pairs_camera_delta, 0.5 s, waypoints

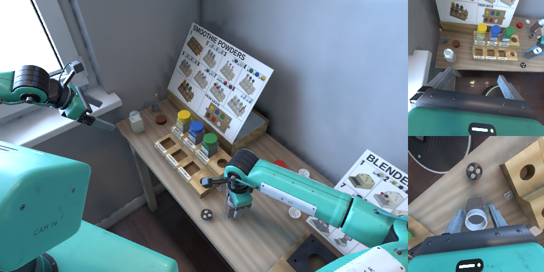R 95 218 830, -2 66 75, -28 -72 63, 61. L -304 -64 790, 51 28 81, 53 64 -55, 110. Base. Camera 1624, 2 -66 -75

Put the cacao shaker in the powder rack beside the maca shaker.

R: position x=+0 y=+1 z=+1 grip=-6 | L: position x=+0 y=+0 z=+0 | base forward=+0 left=+0 turn_left=+0.0
